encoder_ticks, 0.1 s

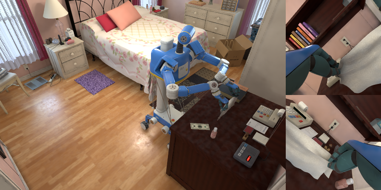R joints 71 61 -61 106 -130 72 -115, 655 -162 1001, 15 0 -99, 99 -1 15, 0, tips 15 41 123, 21 54 125, 4 54 124. L joints 58 42 -53 113 9 -80 72, 658 64 1001, 52 0 -85, -85 0 -52, 0, tips 16 -36 126, 22 -50 126, 4 -50 126. Torso joints 568. Base. Camera 1011 -1387 2121, -55 51 -66, 69 72 -2
2860,2745,1353,3257,565,2862,740,0,15,41,123,21,54,125,4,54,124,2706,2531,1443,3329,2147,1136,2871,0,16,-36,126,22,-50,126,4,-50,126,568,0,0,2048

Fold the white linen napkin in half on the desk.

2860,2745,1353,3258,564,2862,741,0,16,54,118,20,45,121,4,50,123,2706,2532,1443,3330,2147,1136,2871,0,16,-49,122,21,-42,123,4,-46,124,568,0,0,2048
